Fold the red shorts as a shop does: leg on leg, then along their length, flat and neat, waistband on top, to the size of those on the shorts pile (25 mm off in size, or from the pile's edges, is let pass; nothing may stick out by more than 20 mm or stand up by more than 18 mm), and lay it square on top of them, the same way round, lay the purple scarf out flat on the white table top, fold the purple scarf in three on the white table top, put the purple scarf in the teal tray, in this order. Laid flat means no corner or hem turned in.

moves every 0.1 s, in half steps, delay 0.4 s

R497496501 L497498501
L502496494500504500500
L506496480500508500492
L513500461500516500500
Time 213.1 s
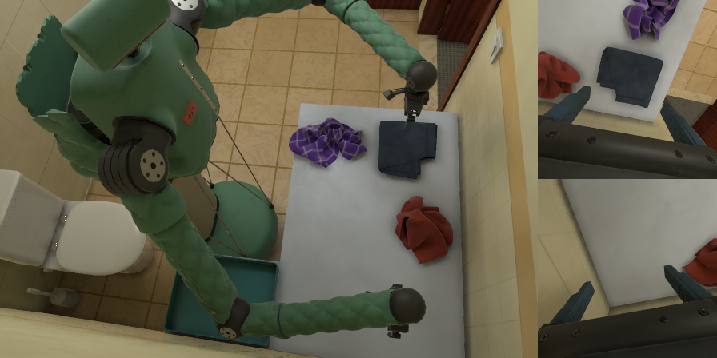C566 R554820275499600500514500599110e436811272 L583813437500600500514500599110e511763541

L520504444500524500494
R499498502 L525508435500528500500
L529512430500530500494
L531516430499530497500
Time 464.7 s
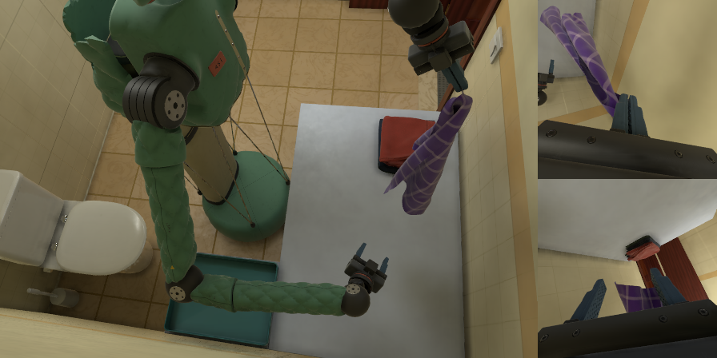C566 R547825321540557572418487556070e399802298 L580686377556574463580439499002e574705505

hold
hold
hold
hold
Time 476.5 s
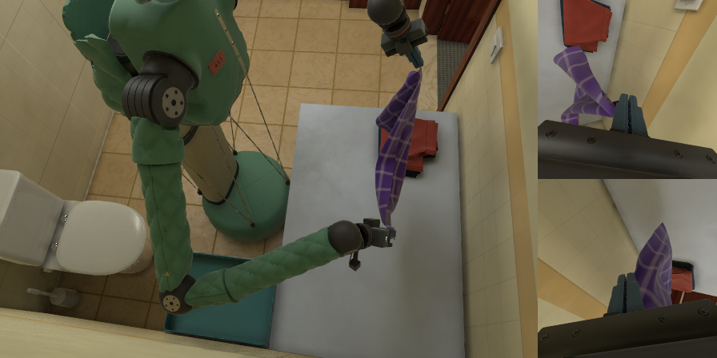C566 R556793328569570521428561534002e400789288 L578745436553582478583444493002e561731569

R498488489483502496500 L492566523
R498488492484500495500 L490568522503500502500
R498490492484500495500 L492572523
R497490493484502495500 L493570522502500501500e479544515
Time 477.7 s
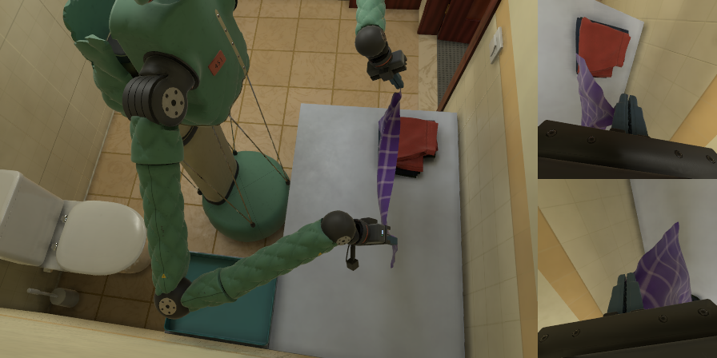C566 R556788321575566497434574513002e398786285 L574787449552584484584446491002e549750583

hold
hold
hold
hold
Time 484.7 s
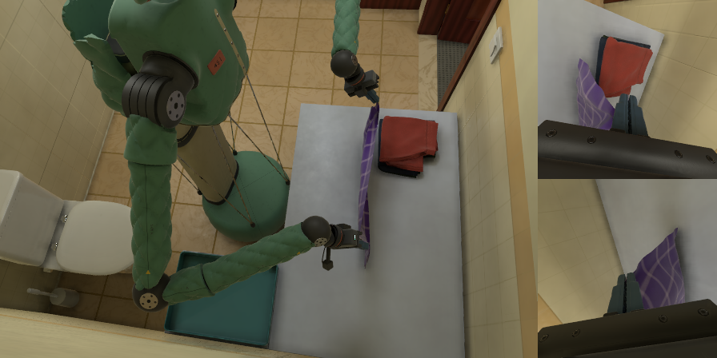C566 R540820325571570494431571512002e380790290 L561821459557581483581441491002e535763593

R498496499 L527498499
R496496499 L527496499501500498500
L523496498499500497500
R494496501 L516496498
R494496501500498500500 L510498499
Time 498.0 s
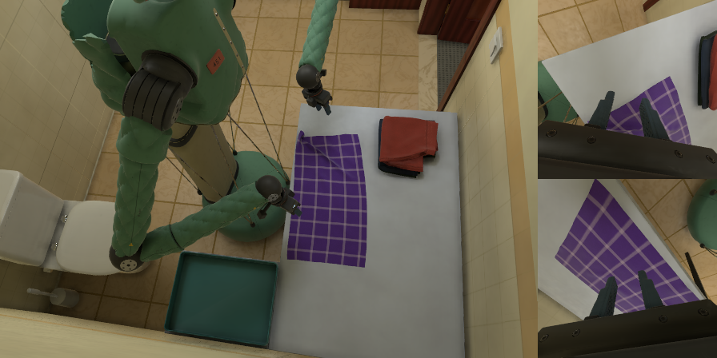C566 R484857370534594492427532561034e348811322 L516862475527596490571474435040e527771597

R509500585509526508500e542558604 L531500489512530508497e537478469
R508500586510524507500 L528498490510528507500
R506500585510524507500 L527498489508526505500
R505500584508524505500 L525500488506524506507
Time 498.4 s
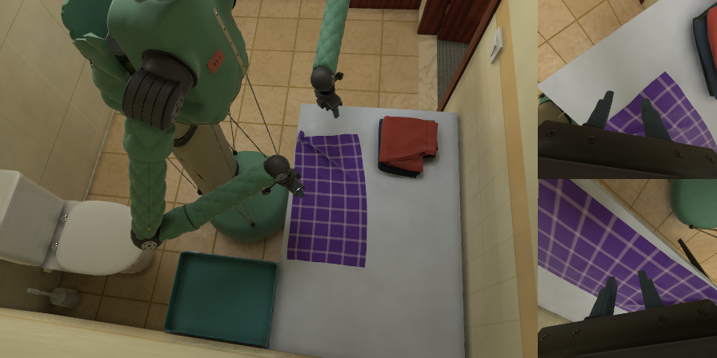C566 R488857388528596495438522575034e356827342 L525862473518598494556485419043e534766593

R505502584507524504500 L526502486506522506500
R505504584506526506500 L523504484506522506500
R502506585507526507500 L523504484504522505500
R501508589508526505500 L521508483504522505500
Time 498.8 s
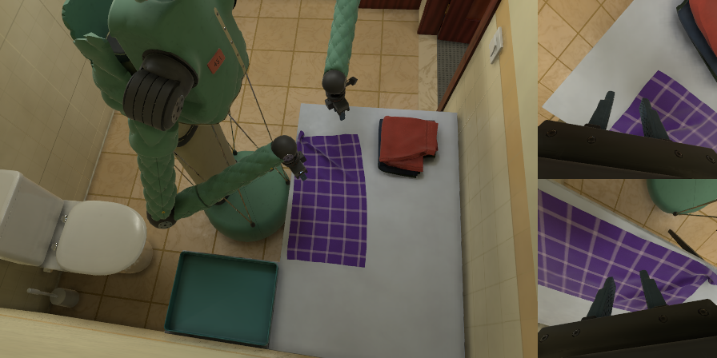C566 R490857407522598497452513587039e363837364 L531862471512599498538493408040e540762588

R501510587507524504500 L521508483504522505500
R500510584507524504500 L520510484504522505500
R500512581508524505500 L519512486506522506500
R500512577508524505500 L517514489507524504500
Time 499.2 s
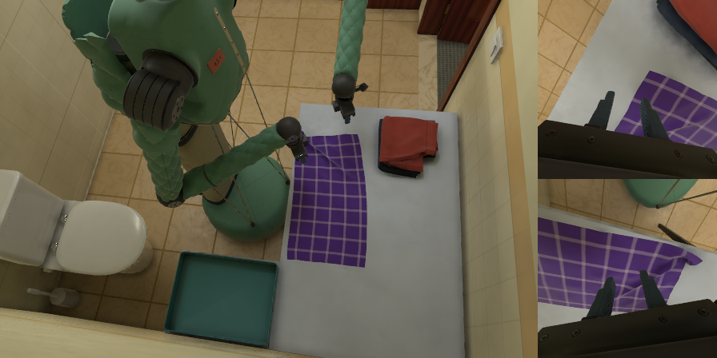C566 R491859426517599498470507595039e368842386 L537864468508600499523497403040e544760583

R499510575508524505504e516498568 L515514488505524503500
R497510570507524504500e530504524 L510514488504522505500
R497514563507524504500e534508499 L509514489504520505500
R497522556504518505497e534506496 L511518490503514502500
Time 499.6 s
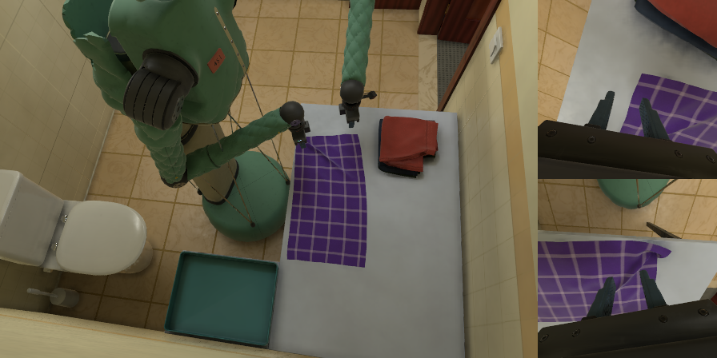C566 R492862444512599501487501599039e369843405 L542867465504600502506502400040e548759577

R498526551502512504500e524502506 L509522489500508500500
R498532547503510502500e518502516 L505526492500504500500
R499536542503508502500e518504509 L503526495500502500500
R499530531502506501500 L504520498500502500500
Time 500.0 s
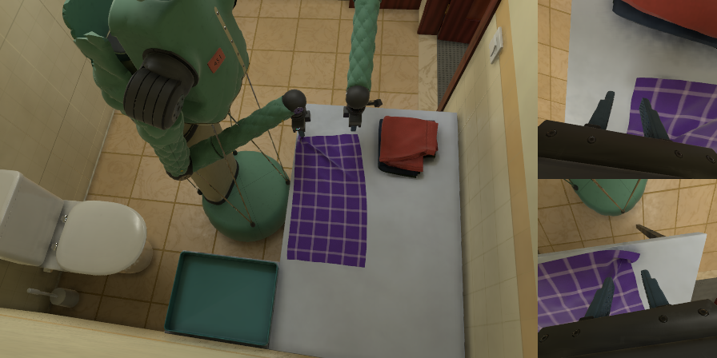C566 R492865459509600503505496600043e372843413 L545871463501600505490505401040e551759572

R499518516502504501500 L501512498
R497508508
L497500498
R497498498
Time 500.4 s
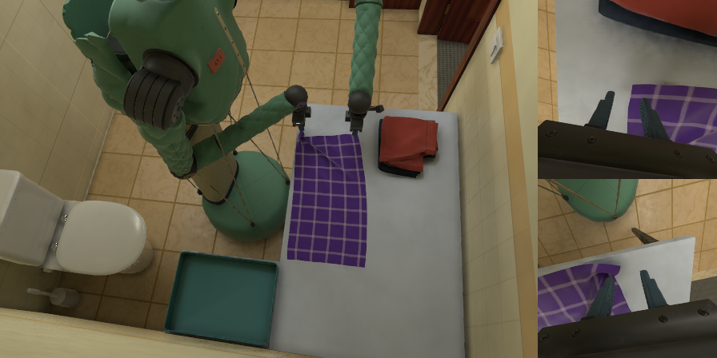C566 R493873469507600504512495599040e376844414 L547877462501600505487505401040e552761568

hold
hold
hold
R497498498 L498496499
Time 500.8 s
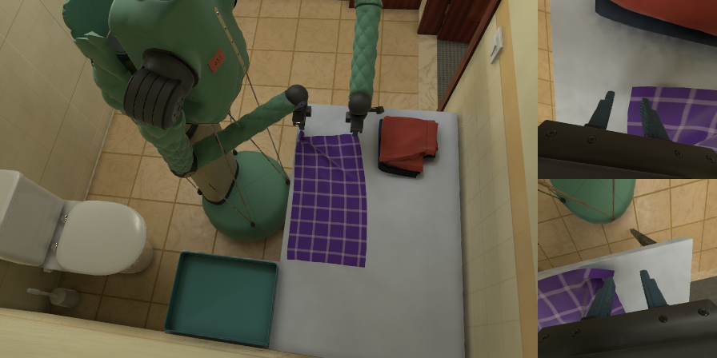C566 R493875470507600504514495599040e376844416 L547879461500600505486505401040e552762568

L498496496
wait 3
R497510498 L497504501
R494520498 L497510501
R494524498500502500500 L496514499
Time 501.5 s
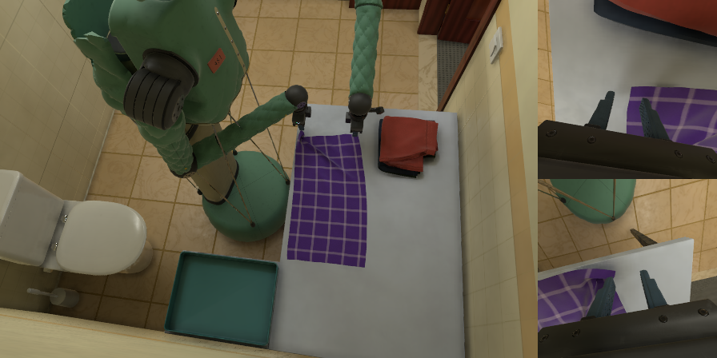C566 R492875470507600504514495599040e376844415 L547878461501600505486505401040e552762567

R496522499 L495512497
R496524499500500500500e509502494 L497514498500502500500
R494522501 L498512499
R497512501
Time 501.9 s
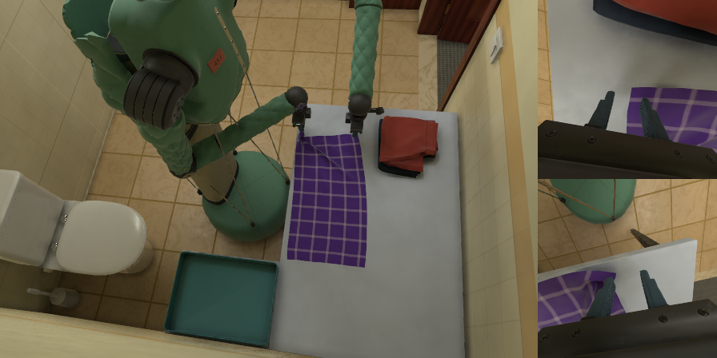C566 R492877470506600504514495599040e375844415 L547880461500600505486505401040e552763567

L497500498
R498498499
hold
hold
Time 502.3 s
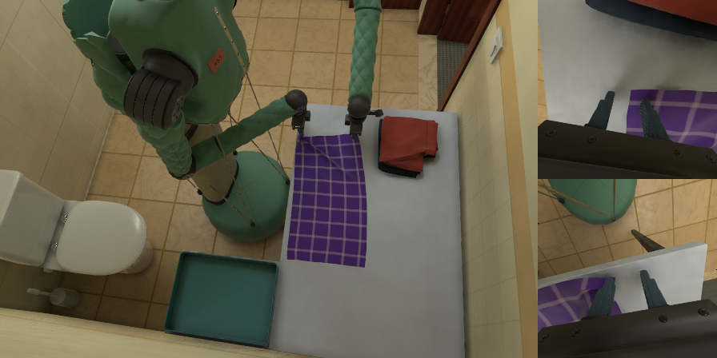C566 R491883470506600504514495599040e374844414 L546883461500600505485505401040e552765566

L497498501
R498500499 L497500501
R498502499 L498502499
R498502499 L498502499
R498502499
L497500501
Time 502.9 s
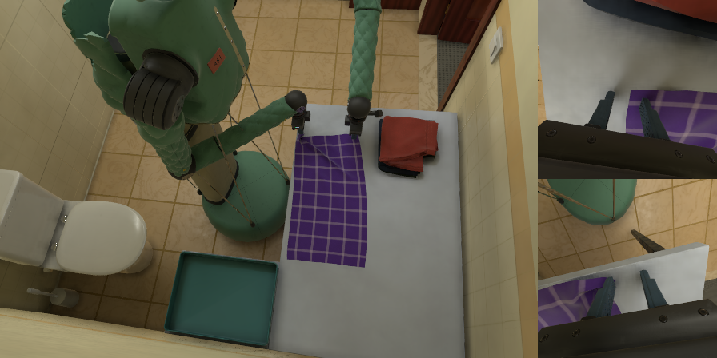C566 R491883470506600504514495599040e374844414 L546884461500600505486505401040e552765566

R498502499 L498502499
hold
hold
hold
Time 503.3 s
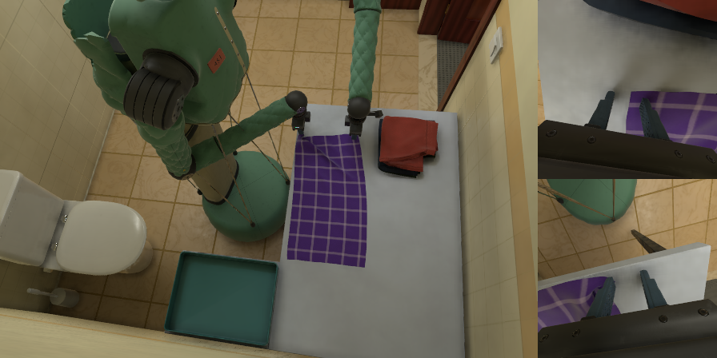C566 R491884470506600504514495599040e374844414 L546885461500600505486505401040e551765566

R498502499 L504502498
R498502499500500500500 L511502498
L516502498
L518500498503500499500
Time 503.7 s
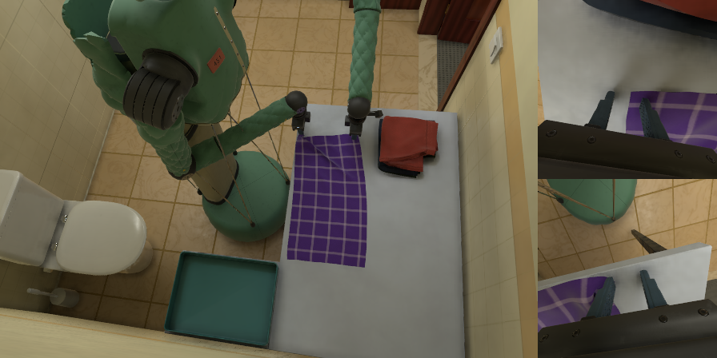C566 R491884470506600504514495599040e374844414 L546885461500600504486504401040e551766566

L518500498
L517500497
R497500501 L514500497
L517500497
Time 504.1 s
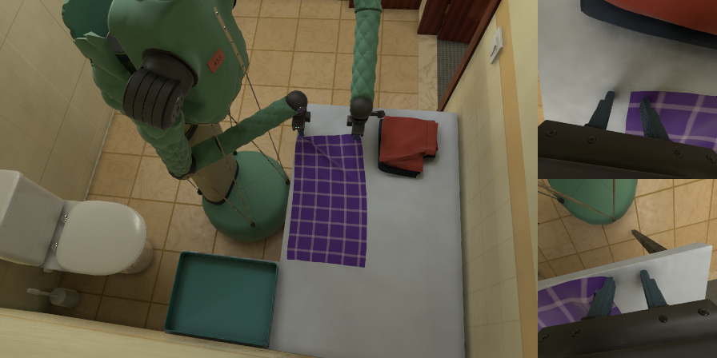C566 R491884470506600504514495599040e375844414 L549885461500600504485504401040e552765566

L517500497
R498502499 L517500497
L517500497
L516500498
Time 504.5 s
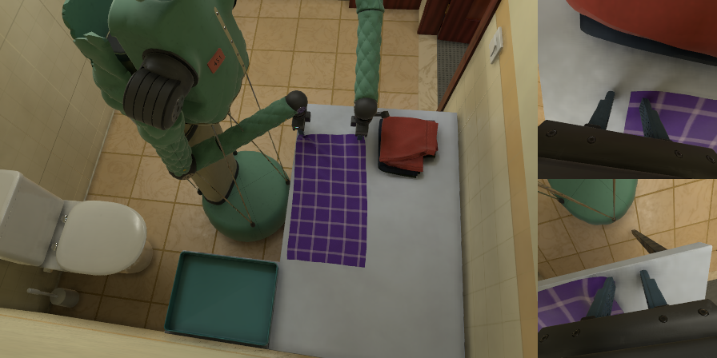C566 R491884470506600504514496599040e375844414 L553885460500600505485505401040e552765565

hold
L503500499
L500500500
hold
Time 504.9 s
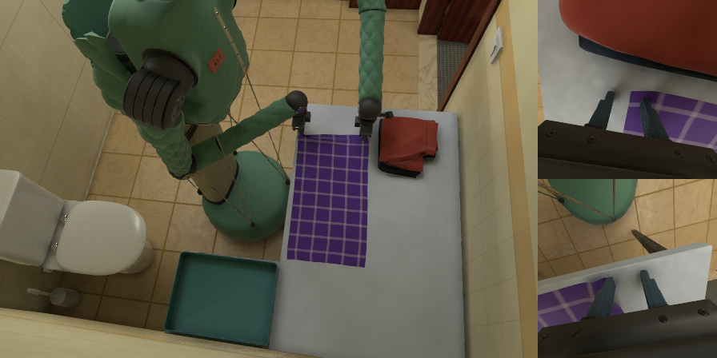C566 R492884470506600504514496599040e375844414 L556885459500600505485505401040e553764564

hold
R496502502
R497502505
R497502508
R499502509 L497502501
R499500509
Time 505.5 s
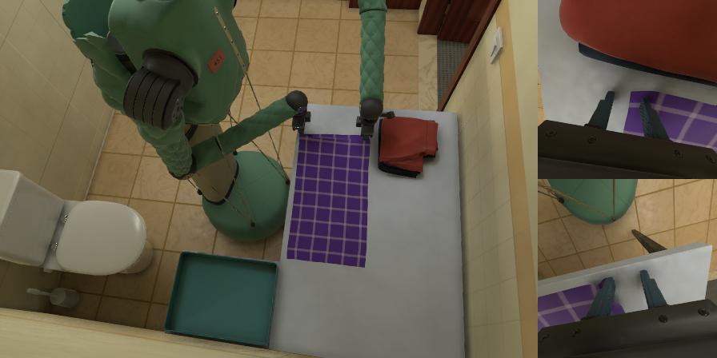C566 R492884470506600504514496599040e375844414 L557885459500600505485505401040e553764563

R497500508
hold
R497502501
hold
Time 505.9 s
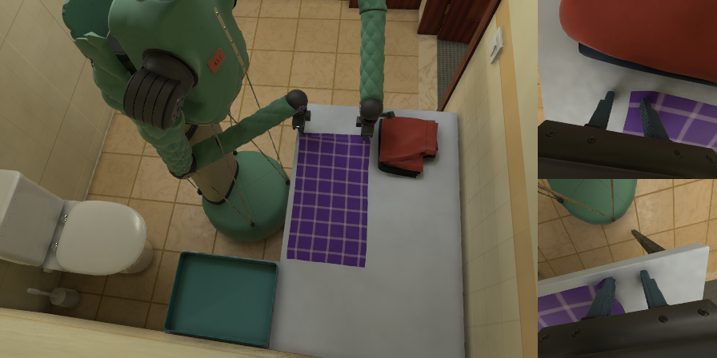C566 R492884471506600503514496599040e375844415 L557885459500600505485505401040e553764563

hold
R499484497500500500500 L497484501
R500466493499500502500 L498468499498498499500
R500456488499500502500 L498456496
R501458484496500502505 L494456494497500501505
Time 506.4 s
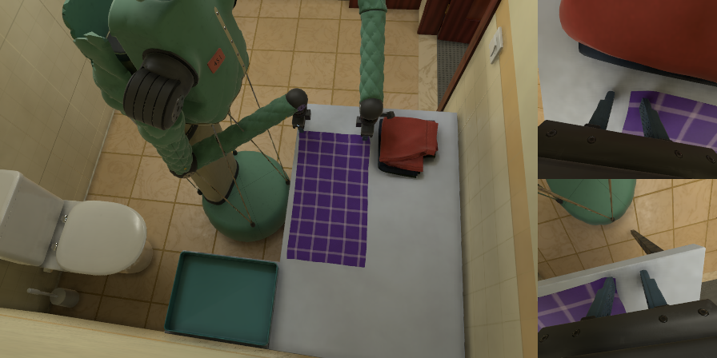C566 R492884472506600504514496599040e375844415 L557885459500600505485505401040e553764563

R500460481494500501500 L497456491494500501500
R501462479496500499500 L498460489494500501497
R500476486497500501497 L497476493
hold
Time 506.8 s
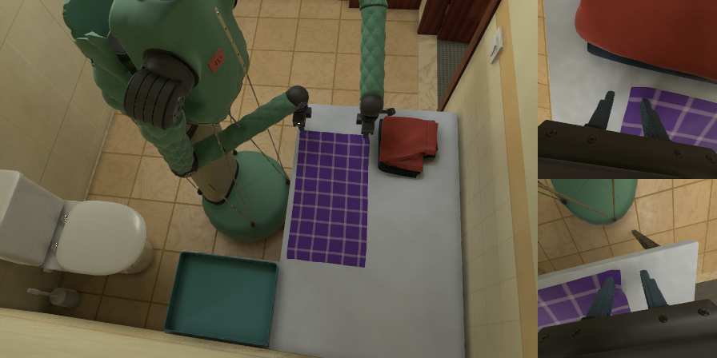C566 R492878471505600503514497599040e376844416 L557878459501600503486503401040e553762566

L498498499
hold
hold
hold
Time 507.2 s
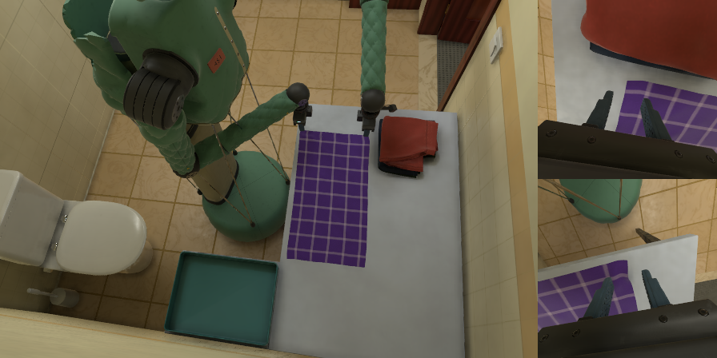C566 R493872468504600500514500599042e378844415 L557872458500600500486500401042e553759568

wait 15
R499504497 L497504498
R499512497 L497512498
R501524496 L497520498
R502532494499500502500 L495526497498500499500
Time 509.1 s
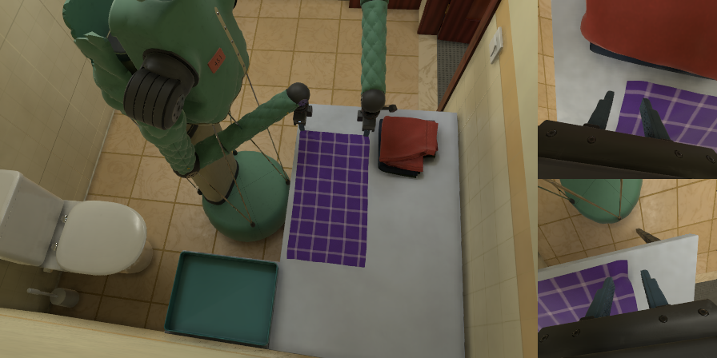C566 R493872468504600500514500599042e378844416 L557872458500600501486500401042e553759568

R502536494 L496532495
R502532494 L498532496
R500526493501500503500 L498526496
R501516496 L498518496
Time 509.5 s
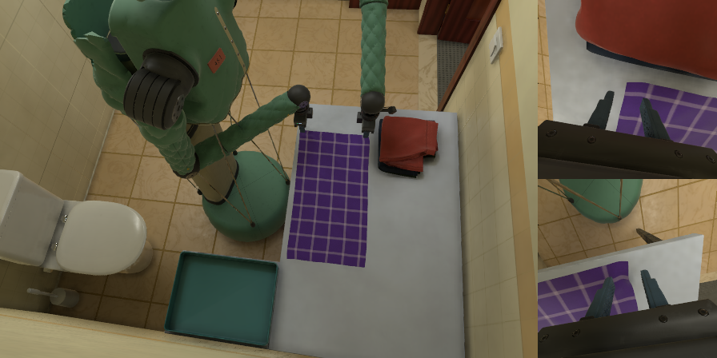C566 R493876467504600499514500599042e378844415 L557876457500600500486500401042e553760567

R499508497500500500500
hold
hold
hold
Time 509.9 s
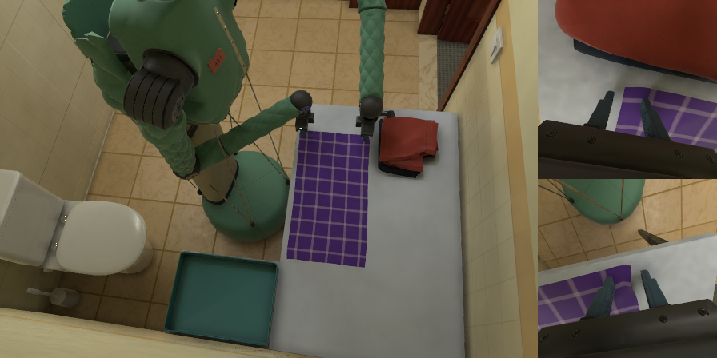C566 R494883466502600499514500599042e378844414 L557883457500600500486500401042e552764565

hold
R498500499 L498500499
R498502499 L498502499
R498502499 L497502498
R498502499 L497502498
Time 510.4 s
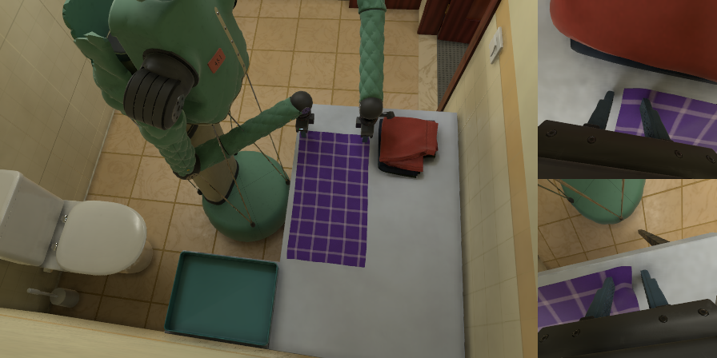C566 R494884466502600499514501599042e378844414 L557883456500600500486500401042e552765565

R498504499 L497504501
R498504499 L497504501
R498502499 L498502499
R498504499 L498502499
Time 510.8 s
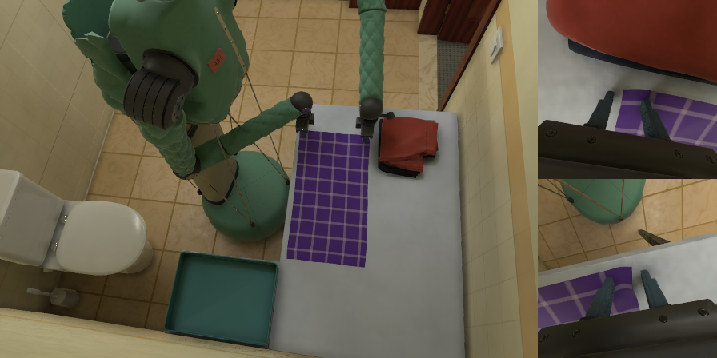C566 R494884466502600499514501599042e378844414 L557884456500600500486500401042e552765564

hold
hold
R498504499501500498489 L497502501500500500490
R498502499
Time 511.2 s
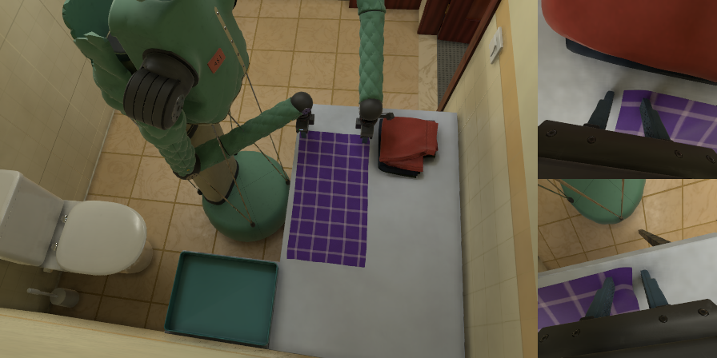C566 R494885466502600499514501599042e379844414 L557885456500600500486500401042e552766564

hold
hold
R497502501502500501490 L497502501503500499489
hold
R497502501501500498497
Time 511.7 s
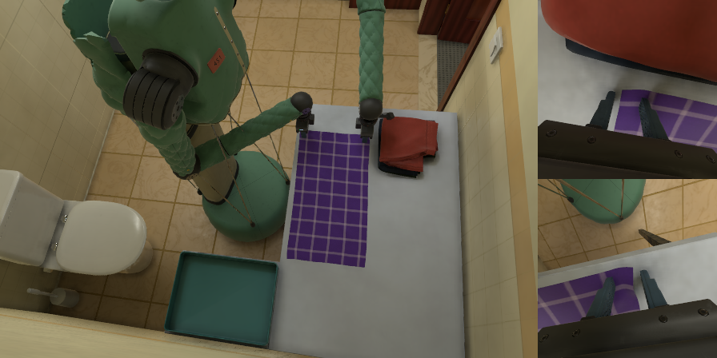C566 R494885466503600499514501599031e379844414 L557885456500600499486499401032e552766564

L497502501500500500500
R497504498500500500490 L497502501500500500490
L497502501500500500490
R496502499 L498502499500500500496
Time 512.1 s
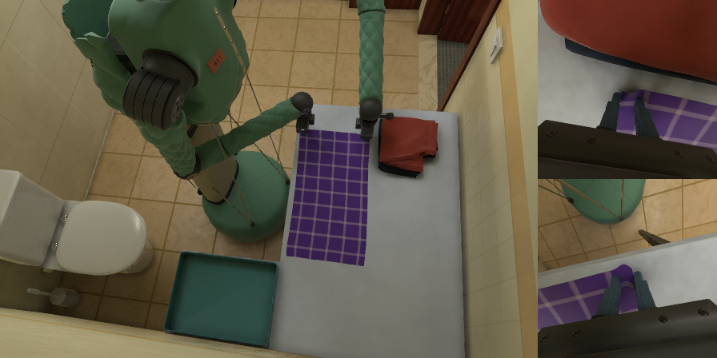C566 R494885466502600499514501599022e379844414 L557885456500600500486500401022e552766564

hold
R497502498501500498495 L498502499501500498493
R497502498501500498495 L498502499501500498493
L500502500500498500495
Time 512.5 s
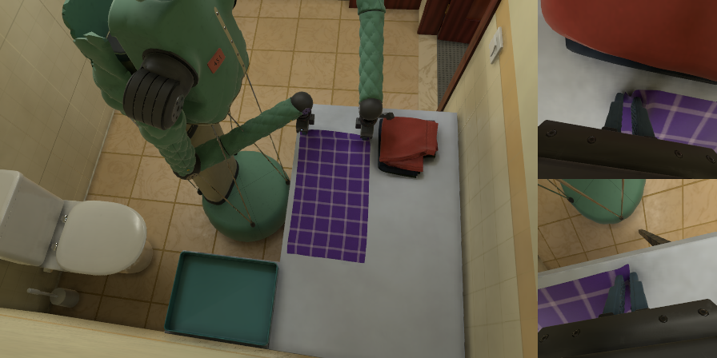C566 R494885466502600499514501599010e379844414 L557885456500600499486499401013e552766564

R497504501 L500502500500498500495
L499502502501500498495
hold
R497502498
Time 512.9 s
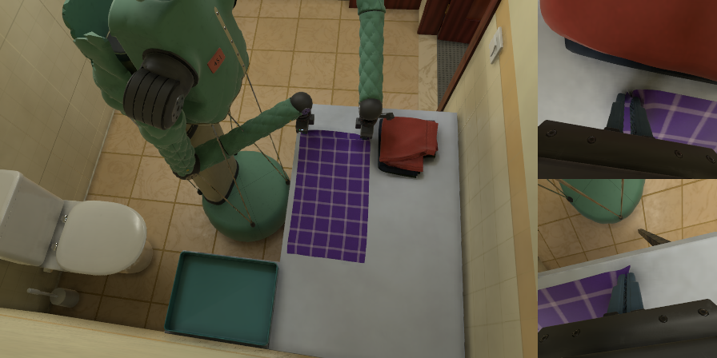C566 R494885466503600499514500599002e378844414 L557885456500600499486499401010e552766564

hold
hold
hold
hold
R497504501
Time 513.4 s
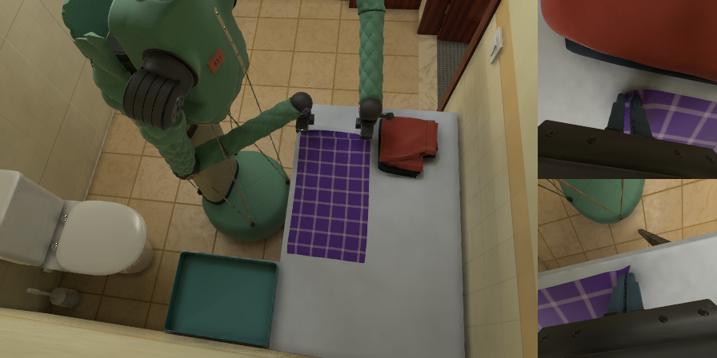C566 R494885466503600499514500599002e378844414 L557885456500600499486499401009e552766564

hold
L498504499
R497502498
hold
L497502501
hold
R496504499
hold
hold
R497502498
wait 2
R497504501
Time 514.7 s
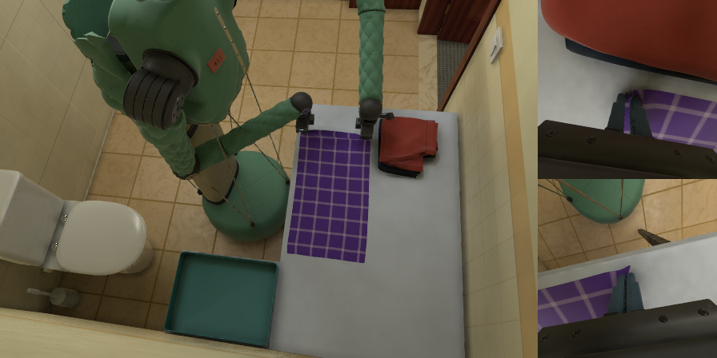C566 R494885466503600499514500599002e378844414 L557885456500600499486500401009e552766564

hold
hold
R497502498
hold
L498504499
hold
R496504499 L497502501
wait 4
R496502499
hold
hold
R498504499
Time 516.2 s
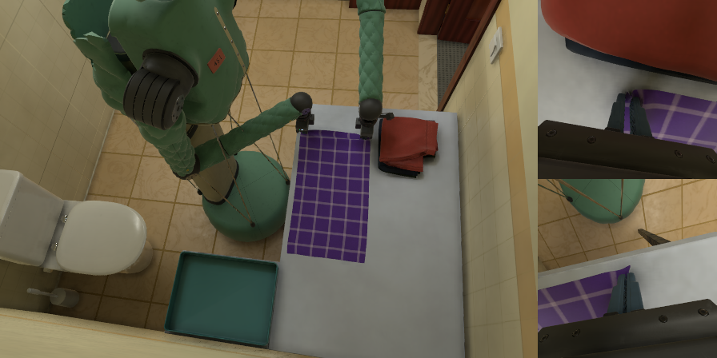C566 R494885466503600499514500599002e378844414 L557885456500600499486500401009e552766564

hold
R496502499
hold
hold
R497504498
hold
hold
hold
R498502499 L500504500
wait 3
R497500498 L497500501500498500500
R496496495500498500500 L496496499
R497488493 L497488498502500501500
R497480493501500498500 L496482495502500501500
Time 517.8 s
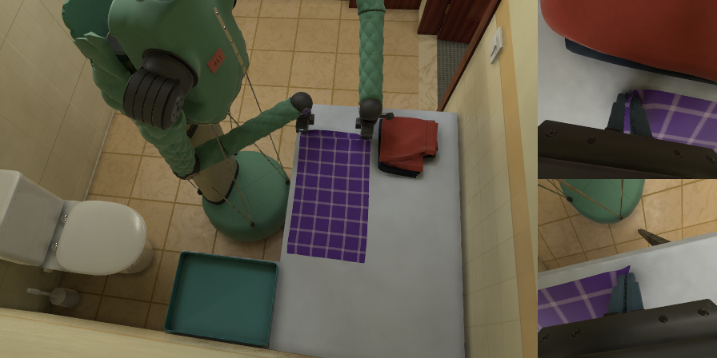C566 R494885466503600499514500599002e378844414 L557885456500600500486500401009e552766564

R495478492499500497500 L497476493
R494478491499500497500 L495474492
R495478492499500497500 L498474492
R497480493499500497500 L498478492
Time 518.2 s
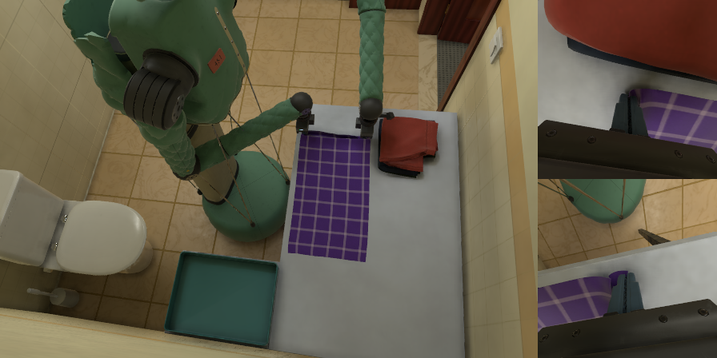C566 R495883465503600499514500599002e378844413 L557884456499600500486500401002e552766564

R499484494 L499486494
R498488496 L499490494
R497492498
hold
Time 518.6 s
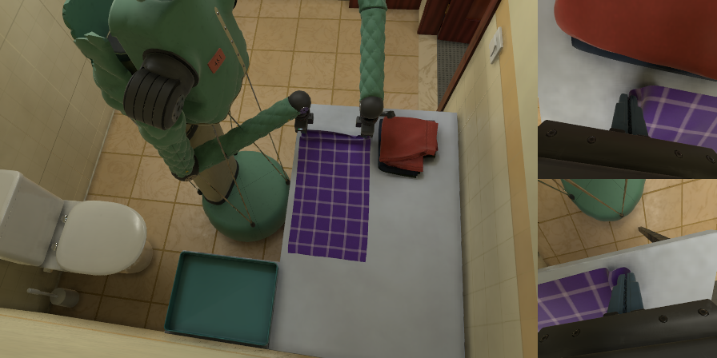C566 R494879464505600499514500599002e377844412 L556879455499600500486500401002e553764565

hold
hold
R498488496501500498500 L496486495
R497474491 L497472491
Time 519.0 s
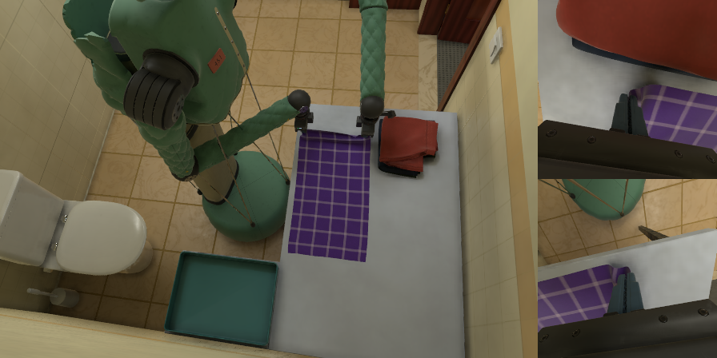C566 R494877463506600499514501599002e377844412 L556878454499600500486500401002e553763564

R495460482499500497500 L495460482
R495450475499500497500 L494452477
R492448468502500497500 L494448470501500498500
R491452466503500495500 L492450464504500498500
R492456461506500494500 L491454458508500498500
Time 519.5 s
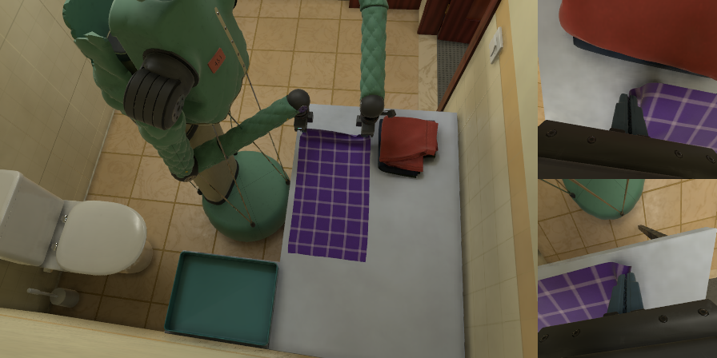C566 R494874462507600499514500599002e377844412 L556874453499600500486500401002e554762564

R493458455510500495500 L495456453513500499500e528486439
R492462450513500494500 L493460448514502497500
R492466447514500493500 L493464445514500497500
R491472444514500493500 L493470445516500498500
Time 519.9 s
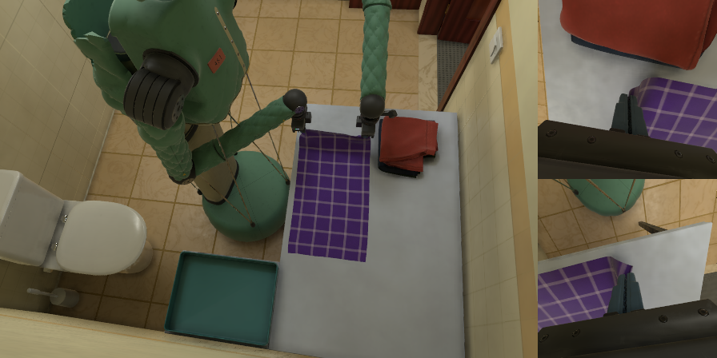C566 R493863455510599501514498599002e375844409 L555864446500600502486502401002e556759561

R491478441513498494500 L493476445516500498500
R491482441515498495500 L491482444516500498500
R491486441515500495500 L492484442516500498500
R491488441515500495500 L492488442515500495500
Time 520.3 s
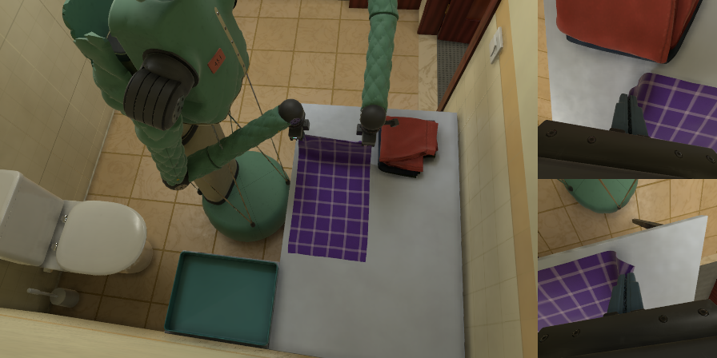C566 R492856444515598511513487598002e370843403 L554856435501599512486512402002e562757547

R490492439514498497500 L492490440515500495500
R491498441516498498500 L491498441517500497500e505502405
R491504441516500498500 L491502441517500497500
R489512443517500499500 L493510441517500497500
